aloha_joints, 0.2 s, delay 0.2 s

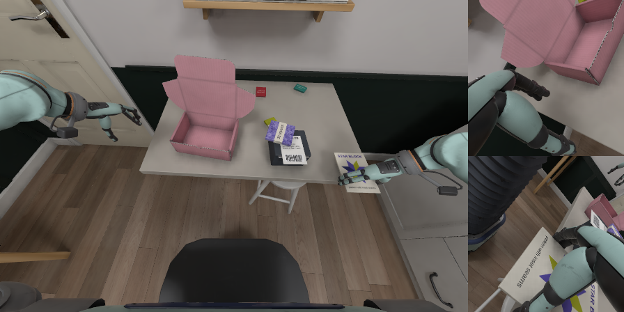R joints -1 80 2 106 140 -87 -56, 359 -395 804, 0 0 -100, 3 100 0, 81, tips 13 -15 101, 18 96 100, 3 91 104. L joints 38 93 -26 115 109 -58 15, 490 327 909, -1 0 -100, -82 58 1, 70, tips 13 3 104, 18 -78 107, 3 -82 105. Torso joints 176. Base. Head 0 47. Camera 179 0 1276, 51 0 -86, 0 -100 0
[0.659, 1.622, -0.454, 2.006, 1.897, -1.016, 0.255, 0.87, 0.013, 0.003, 0.104, 0.018, -0.078, 0.107, 0.003, -0.082, 0.105, -0.026, 1.404, 0.037, 1.845, 2.451, -1.516, -0.983, 1.00, 0.013, -0.015, 0.101, 0.018, 0.096, 0.100, 0.003, 0.091, 0.104, 0.176, 0.000, 0.000, 0.000, 0.002, 0.821]

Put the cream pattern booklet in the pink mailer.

[0.659, 1.622, -0.454, 2.006, 1.897, -1.016, 0.255, 0.86, 0.013, 0.002, 0.104, 0.018, -0.082, 0.105, 0.003, -0.082, 0.105, 0.185, 1.462, -0.059, 1.864, 2.448, -1.454, -0.765, 1.00, 0.012, -0.012, 0.101, 0.018, 0.093, 0.100, 0.003, 0.087, 0.105, 0.176, 0.000, 0.000, 0.000, 0.005, 0.821]
